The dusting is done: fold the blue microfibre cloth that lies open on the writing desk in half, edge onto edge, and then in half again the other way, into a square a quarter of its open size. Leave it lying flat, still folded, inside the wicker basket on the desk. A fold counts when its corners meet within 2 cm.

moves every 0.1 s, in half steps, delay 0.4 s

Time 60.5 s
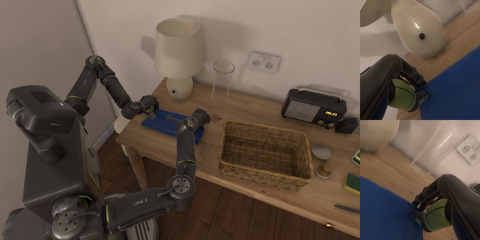C548 R519706434522591536546458578030t515524624i521569627m503570626r487571623l471572610e494667321 L461706459519591537459542419031t515476624i521430626m504430626r486430622l471426610e392647474

R500490500497500503500 L500490500496500502500
R500484500493500505500t500501500i500499500 L500484500493500503500
R499478498488500507500 L500478500487500506500
R499472498483500510500 L501472497482500508500
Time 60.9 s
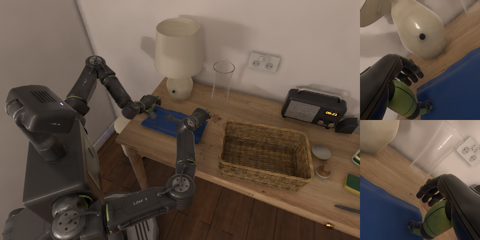C548 R519705435522591536546458578046t515516624i521577625m504577625r488577622l473578609e494666322 L461706460519591537459542419046t515483624i521423625m504423625r487423622l473422609e391647474

R500472496481500511500 L498472496483500510500
R498478496484500509500 L498476496484500509500
R498486496492500506500 L500486496489500505500
hold
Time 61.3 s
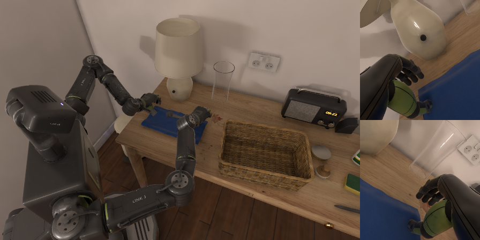C548 R519702435518594530548465580045t515517624i521577625m504577625r488577622l473579609e493660325 L461703460516594531458534416045t515483624i521424625m504423625r487423622l473422609e387646474

hold
L499496498
R500500500498500501500t500505500i500495500m500495500r500495500l500496500 L500498500500500500500t500494500i500505500m500504500r500505500l500504500
R504510509488500507500 L507510510489502505500
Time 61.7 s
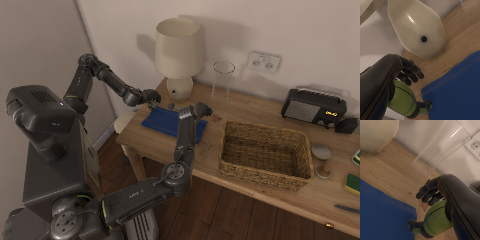C548 R519699434512597521550476583044t515517624i521577625m504577625r488577622l473579609e491657328 L461699459511597521456523413045t515483624i521424625m504423625r487423622l473422609e385645474

R508522518479502512500t500505500i500495500m500495500r500495500 L513522520479502512500t500494500i500505500m500504500r500505500l500504500
R507524521478502514500t500504500i500495500m500495500r500496500l500496500 L515526524475502513500t500496500i500505500m500504500r500504500l500504500
R508522518480502513500i500498500m500499500l500496500 L513522520478502510500m500504500r500503500l500504500
R505522511483500510500i500498500m500498500l500499500 L508520514484502507500i500501500m500500501
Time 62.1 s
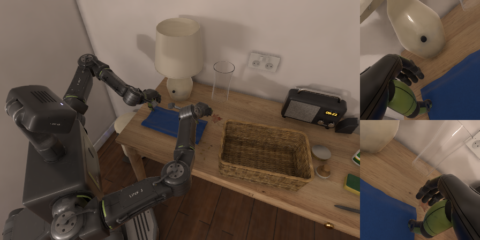C548 R520700435510598517550480584037t515521624i521573625m504573625r488573622l473576609e490657331 L462700460509598518455520413038t515479625i521427625m504426625r487427622l473425609e384646474

R502526504491500504500t500508498i500495499m500497499l500499500 L504524505491500504500t500491498i500504499m500502500e501502502
R501526497t500501500i500499500m500498500 L500526500t500498500i500501500m500501500e504500500
R502524495 L498522496t500501500i500500501m500502500
R498518496 L498516496i500498501
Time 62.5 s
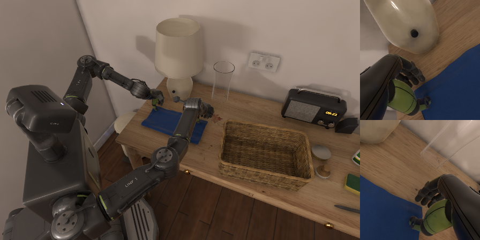C548 R521706439500600502552498585030t515524624i521569625m504570625r488569622l473572609e478659347 L464706465501600502453502412030t515475625i521432625m504430625r488431622l473429609e383647474

R497510499 L499512498i500499500
Lt500503501
R499506498 L499508498t500503501
Rt500497501m500501500 Lt500504501
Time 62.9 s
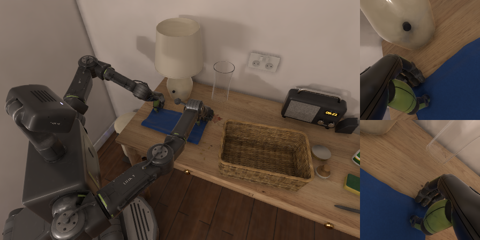C548 R521711439500600501552499585026t515527624i521568625m504568625r488569622l472571609e477661349 L465711465500600501454501411026t515472624i521432626m504431625r488431622l473429609e384648474

R499506498 L497508499
Lt500504501
Rt500503500i500495500m500495500r500494500l500495500 Lt500498501i500504500m500505500r500505500l500505500
Rt500504500 Lt500497500
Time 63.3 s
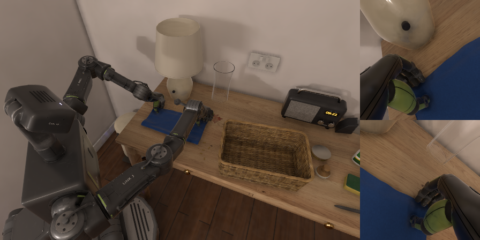C548 R521711439501600501552499585026t515527624i521568625m504568625r488569622l472571609e476662349 L465711465501600500454501411026t515473624i521432625m504432625r488431622l473429609e384648474

Ri500495500r500494500l500495500 Lt500496500i500505500m500505500r500505500l500505500
Rt500504500i500495500m500495500r500494500l500494500 Lt500495500i500505500m500505500r500505500l500505500
Rt500505500i500495500m500495500r500494500l500494500 Li500505500m500505500r500505500l500505500
Rt500502500i500494500m500495500r500494500l500494500 Lt501500500i500505500m500505500r500505500l500506500
Rt500500499i500494500m500495500r500494500l500494500 Li500505500m500505500r500505500l500506500
Ri500494500m500495500r500494500l500494500 Li500506500m500505500r500505500l500506500
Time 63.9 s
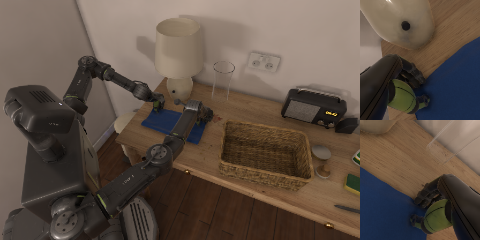C548 R521711439501600501552499585020t515529624i521563625m504563625r488563622l472566610e476662349 L465711464501600500454501411020t514471624i521437625m504437625r488436622l472435609e384648474

Ri500493500m500495500r500494499l500494500 Li500506500m500505500r500505500l500506500
Rt500501500i500493499m500495500r500494499l501494500 Li500506500m500506500r500505500l500506500
Rt500501500i500493498m500495500r500495500l501494500 Li500507499m500506500r500506500l500506500
Ri500494498m500495499r500496500 Li500507498m500506499r500506500
